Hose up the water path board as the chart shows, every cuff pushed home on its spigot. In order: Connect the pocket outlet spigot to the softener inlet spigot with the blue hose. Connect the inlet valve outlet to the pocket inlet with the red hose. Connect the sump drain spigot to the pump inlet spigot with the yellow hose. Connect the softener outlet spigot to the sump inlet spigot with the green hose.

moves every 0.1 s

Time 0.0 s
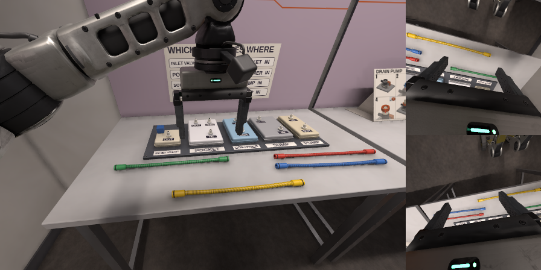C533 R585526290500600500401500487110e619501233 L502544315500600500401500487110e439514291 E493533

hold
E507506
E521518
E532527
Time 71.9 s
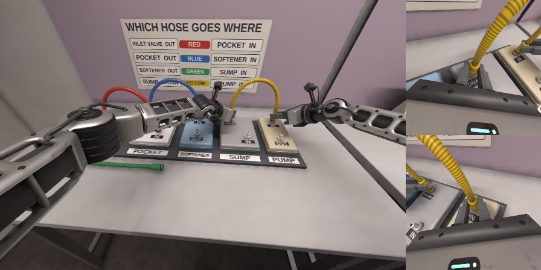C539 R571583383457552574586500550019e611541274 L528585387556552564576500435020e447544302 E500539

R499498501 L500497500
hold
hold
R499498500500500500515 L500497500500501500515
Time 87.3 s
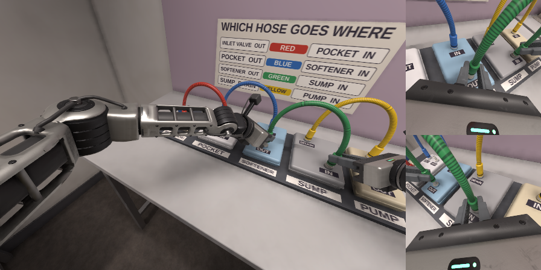C539 R594582323479552583597499524019e625545209 L554581346579550535541500409020e445539302 E500539

L500514501
L500513501
L499509501
L498505500
L498503500
L497502499
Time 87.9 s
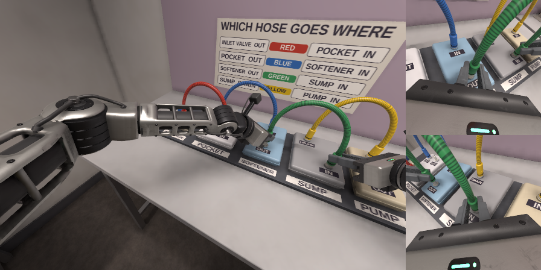C539 R593582323479552583597500525019e624545209 L554581346578551535541500409020e444539302 E500539

L497504499
L498504499
L499506500
L498508499
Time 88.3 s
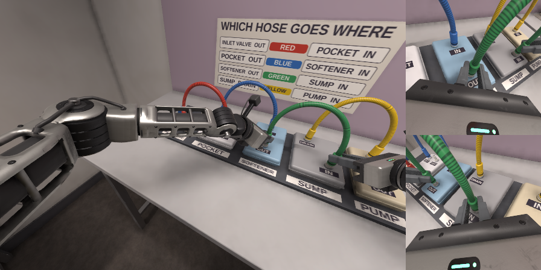C539 R593582323479552583597500525019e624545209 L553582346578552535541500409020e444540302 E500539

L498507499
hold
hold
hold
R500507500 L499508500
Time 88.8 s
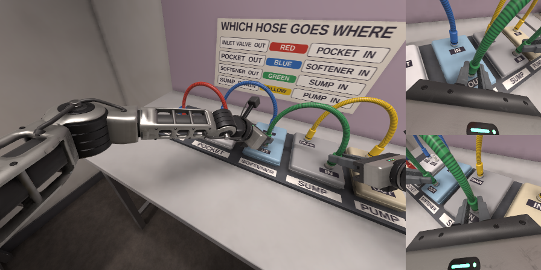C539 R593582323479552583597500525019e624545209 L553583346578551535541500409020e444540302 E500539

R500512500e502494504 L499513500
R500516500e503492504 L498517500
R500520500e503493505 L498521501
R500522501 L498524501
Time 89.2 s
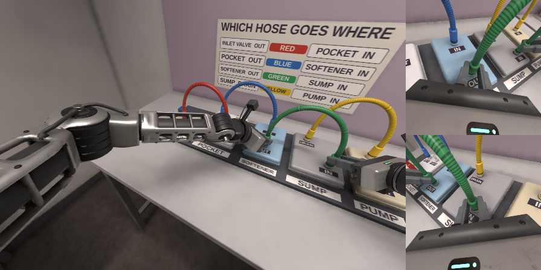C539 R594584324479550584597499525019e625543210 L553585347579549536541500409020e445543303 E500539

R500521501 L498522501
R500518501 L499519501
R500514500e502493505 L499515502e502497500
R500506499e502492503 L499506502e503492501
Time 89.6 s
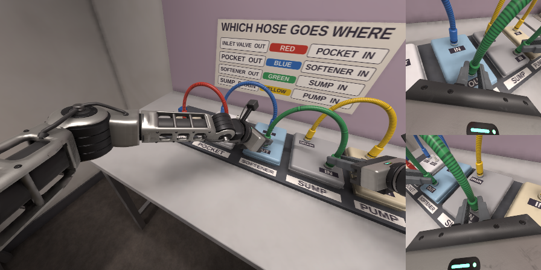C539 R594583324479550584597499524019e625541210 L553585346579550535541500409020e445542302 E500539

R500498499e501495500 L499498502e502490501
R500496498e500498499 L498497502e502493501
L498496502
hold
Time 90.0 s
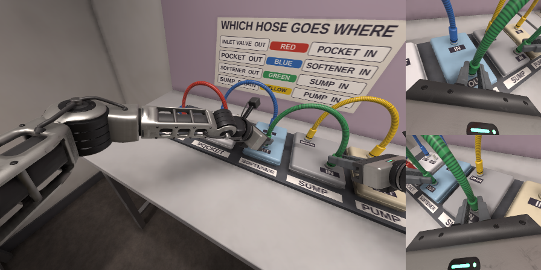C539 R593583323479553582597500525019e625540210 L553584345578553534541499409020e444539302 E500539

hold
R499496498500500500515 L498496502501499500515
hold
hold
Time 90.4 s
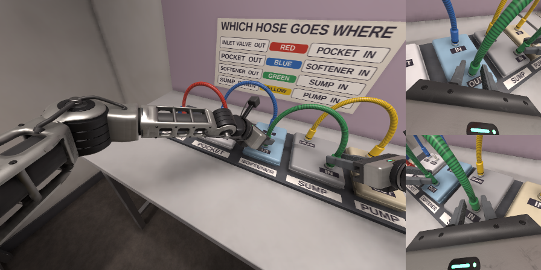C539 R593582323479553582597500525034e625540210 L553584346577553535541500409035e445539302 E500539

hold
R501499498 L498500499
R501496494 L494498497
R502492488 L488493494
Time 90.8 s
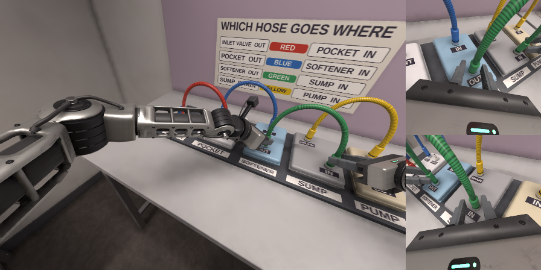C539 R594581321479553582597500525034e625540208 L552583346577553535541500409035e443539302 E500539

R504487481 L481488491
R502484475497500499506 L476484486499500503506
R498483471493500498500e490500474 L476483481497500506500
R492483470489500497514e492501480 L478484476495500510512
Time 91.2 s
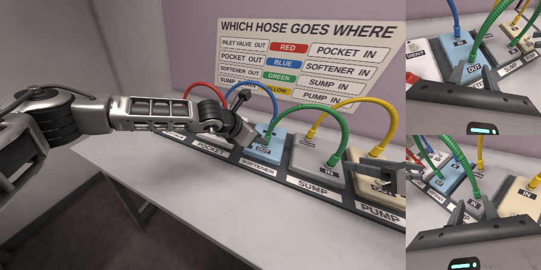C539 R594574310480559578597500524048e621540197 L541576339574558534542500409049e433534302 E500539

R487483468486499497500 L479486470493500514500
R484484468484499496508 L479486467493500516508e495465497
R485486469484500496500 L480486467493501516500e499466496
R491490479488500497500 L485489476494501512500e500474496
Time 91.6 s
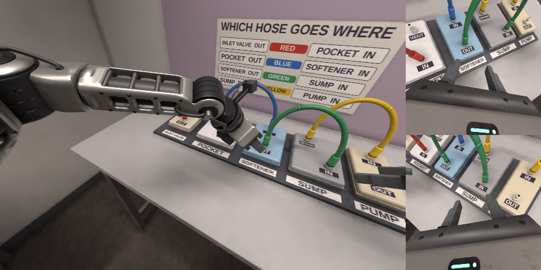C539 R588568296484575564597500525056e619539194 L533570326560575528541501409057e429521300 E500539

R496496492494500499500 L493495488496500506500e501488498
R499500500
hold
hold
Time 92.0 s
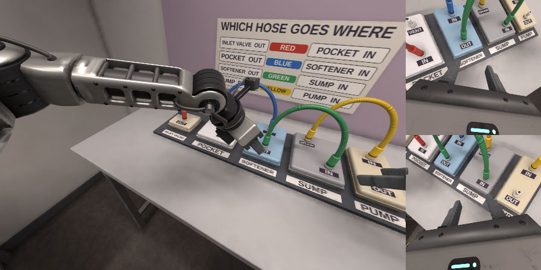C539 R587567296484577561597500525056e620538195 L532569324558578526542500409057e429518300 E500539

R500500500
hold
hold
hold
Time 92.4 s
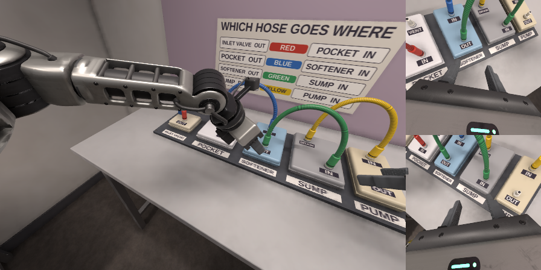C539 R587567296484577561597500525056e620538195 L532569324557578526542500409057e429518300 E500539

hold
hold
hold
hold
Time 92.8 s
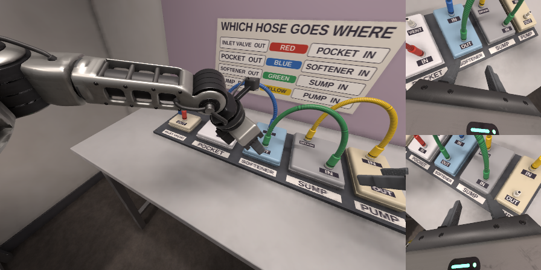C539 R587567296484577561597500525056e620538195 L532569324557578526542500409057e429518300 E500539

done
